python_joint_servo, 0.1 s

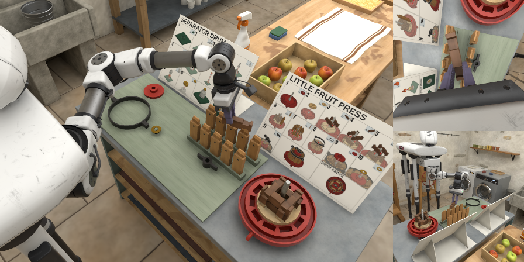R joints -46 93 74 105 81 92 6, 733 -95 209, 9 -20 -98, -92 -39 0, 19. Torso joints 683. Base. Camera 157 -489 931, 48 45 -75, 70 -71 2
arm.servo_j([-0.807, 1.632, 1.297, 1.840, 1.415, 1.599, 0.105])
arm.gripper.move(0.019)
torso.move(0.683)
base.move(0.000, 0.000, 0.000)

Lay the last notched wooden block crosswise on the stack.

arm.servo_j([-0.659, 1.647, 1.300, 1.788, 1.404, 1.595, 0.134])
arm.gripper.move(0.000)
